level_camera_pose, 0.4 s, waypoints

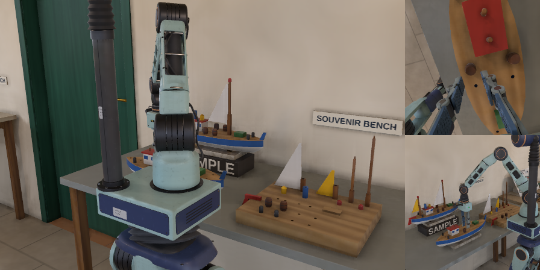R -163 502 1535, 0 100 0, 57 0 82, 38. Base. Camera 609, 0 26 97, 100 1 0
R459625634500600500557500582038 B500500500

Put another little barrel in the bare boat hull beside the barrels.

R482625616500600500557500582038
